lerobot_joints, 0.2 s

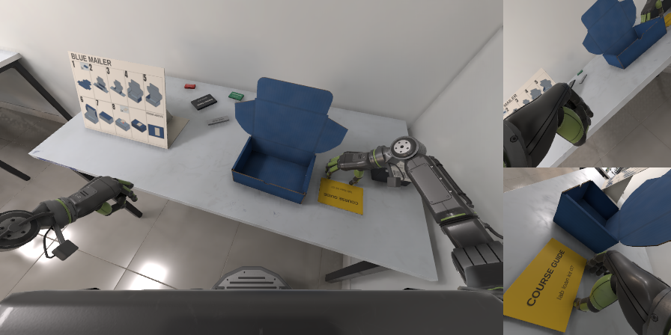R joints 22 46 -19 82 82 -74 -65, 462 -322 817, 1 0 -100, 39 92 0, 64, tips 15 7 125, 21 86 125, 4 86 125, -12 87 121, -28 89 109. L joints 91 108 -126 127 -71 8 134, 333 337 917, 30 -18 -94, -80 49 -34, 0, tips 21 -44 80, 17 -48 124, 6 -44 75, -10 -40 67, -22 -39 60. Torso joints 460. Base. Head 0 55. Camera 93 1 1418, 57 0 -82, 0 -100 0
{"right_j1.pos": 21.6, "right_j2.pos": 46.3, "right_j3.pos": -19.2, "right_j4.pos": 81.5, "right_j5.pos": 82.0, "right_j6.pos": -73.6, "right_j7.pos": -65.0, "right_grip.pos": 66, "right_thumb_x.pos": 14.8, "right_thumb_y.pos": 7.2, "right_thumb_z.pos": 124.8, "right_index_x.pos": 21.0, "right_index_y.pos": 85.9, "right_index_z.pos": 125.2, "right_middle_x.pos": 4.2, "right_middle_y.pos": 86.1, "right_middle_z.pos": 124.9, "right_ring_x.pos": -12.5, "right_ring_y.pos": 87.2, "right_ring_z.pos": 121.3, "right_little_x.pos": -27.9, "right_little_y.pos": 88.9, "right_little_z.pos": 109.4, "left_j1.pos": 90.8, "left_j2.pos": 108.2, "left_j3.pos": -125.6, "left_j4.pos": 127.2, "left_j5.pos": -70.8, "left_j6.pos": 8.1, "left_j7.pos": 134.3, "left_grip.pos": 0, "left_thumb_x.pos": 20.8, "left_thumb_y.pos": -44.1, "left_thumb_z.pos": 80.2, "left_index_x.pos": 17.4, "left_index_y.pos": -47.7, "left_index_z.pos": 124.1, "left_middle_x.pos": 6.1, "left_middle_y.pos": -43.8, "left_middle_z.pos": 74.6, "left_ring_x.pos": -9.7, "left_ring_y.pos": -40.1, "left_ring_z.pos": 66.5, "left_little_x.pos": -22.0, "left_little_y.pos": -38.9, "left_little_z.pos": 59.8, "t1.pos": 459.7, "forward.pos": 0.0, "left.pos": 0.0, "turn_left.pos": 0.0, "pan.pos": 0.0, "tilt.pos": 55.1}

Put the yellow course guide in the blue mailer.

{"right_j1.pos": 21.7, "right_j2.pos": 46.2, "right_j3.pos": -19.2, "right_j4.pos": 81.3, "right_j5.pos": 82.0, "right_j6.pos": -73.7, "right_j7.pos": -65.0, "right_grip.pos": 67, "right_thumb_x.pos": 14.9, "right_thumb_y.pos": 7.4, "right_thumb_z.pos": 124.9, "right_index_x.pos": 21.1, "right_index_y.pos": 86.0, "right_index_z.pos": 125.3, "right_middle_x.pos": 4.2, "right_middle_y.pos": 86.2, "right_middle_z.pos": 125.0, "right_ring_x.pos": -12.5, "right_ring_y.pos": 87.0, "right_ring_z.pos": 121.2, "right_little_x.pos": -27.9, "right_little_y.pos": 88.9, "right_little_z.pos": 109.5, "left_j1.pos": 90.6, "left_j2.pos": 107.9, "left_j3.pos": -125.5, "left_j4.pos": 127.1, "left_j5.pos": -70.9, "left_j6.pos": 8.0, "left_j7.pos": 134.5, "left_grip.pos": 0, "left_thumb_x.pos": 21.5, "left_thumb_y.pos": -43.9, "left_thumb_z.pos": 80.5, "left_index_x.pos": 17.4, "left_index_y.pos": -47.8, "left_index_z.pos": 124.1, "left_middle_x.pos": 6.1, "left_middle_y.pos": -43.8, "left_middle_z.pos": 74.5, "left_ring_x.pos": -9.6, "left_ring_y.pos": -39.9, "left_ring_z.pos": 66.9, "left_little_x.pos": -22.0, "left_little_y.pos": -38.9, "left_little_z.pos": 59.8, "t1.pos": 459.7, "forward.pos": -50.4, "left.pos": 18.6, "turn_left.pos": 0.0, "pan.pos": 0.0, "tilt.pos": 55.1}
